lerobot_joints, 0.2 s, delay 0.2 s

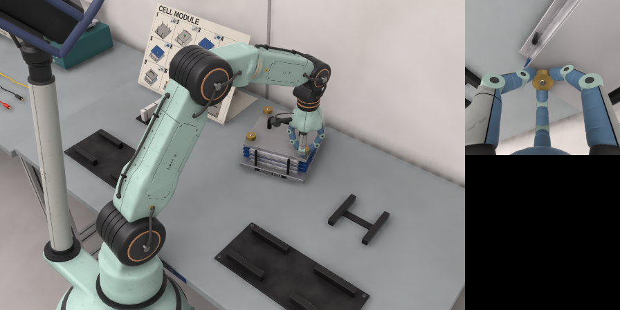R joints 11 20 86 2 63 -38, 503 -97 93, 0 0 -100, 90 44 0, 22, tips 0 -19 146, 17 9 145, -17 9 146. Torso joints 169. Base. Camera -404 -634 991, 56 50 -66, 65 -76 -2
{"j1.pos": 11.0, "j2.pos": 20.1, "j3.pos": 86.0, "j4.pos": 2.1, "j5.pos": 63.3, "j6.pos": -37.6, "grip.pos": 15, "thumb_x.pos": 0.0, "thumb_y.pos": -18.6, "thumb_z.pos": 146.2, "index_x.pos": 16.7, "index_y.pos": 9.2, "index_z.pos": 145.4, "middle_x.pos": -16.8, "middle_y.pos": 9.3, "middle_z.pos": 146.2, "t1.pos": 169.0, "forward.pos": 0.0, "left.pos": 0.0, "turn_left.pos": 0.0}

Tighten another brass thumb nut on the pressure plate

{"j1.pos": 11.1, "j2.pos": 20.2, "j3.pos": 85.7, "j4.pos": 2.4, "j5.pos": 63.3, "j6.pos": -16.0, "grip.pos": 5, "thumb_x.pos": 0.0, "thumb_y.pos": 3.3, "thumb_z.pos": 134.4, "index_x.pos": -9.2, "index_y.pos": -1.1, "index_z.pos": 129.4, "middle_x.pos": 9.3, "middle_y.pos": -8.3, "middle_z.pos": 127.4, "t1.pos": 169.0, "forward.pos": 0.0, "left.pos": -0.1, "turn_left.pos": 0.0}
